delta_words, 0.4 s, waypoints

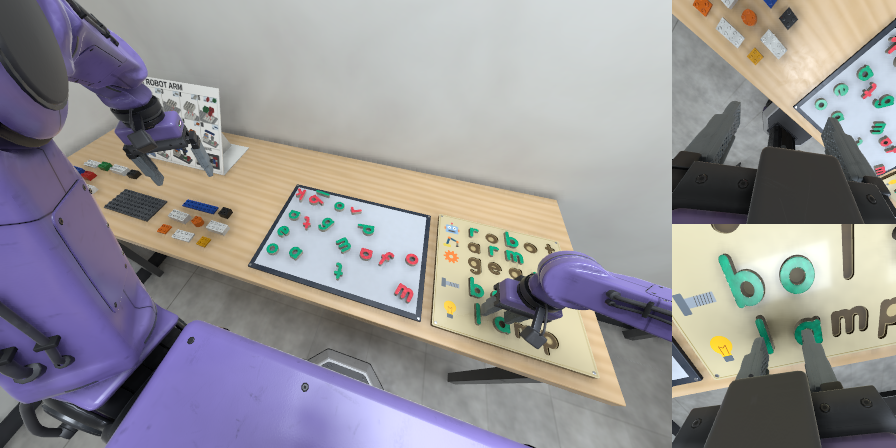R 383 555 142, 0 100 0, 93 0 -37, 40. L -337 334 382, -1 100 0, 96 0 28, 94. Base. Camera 604, 0 81 59, 100 0 0

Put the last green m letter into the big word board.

R left 141 up 7 away 83 cw 16 open 13 L left 1 down 1 away 1 tipaway 0 B500500500
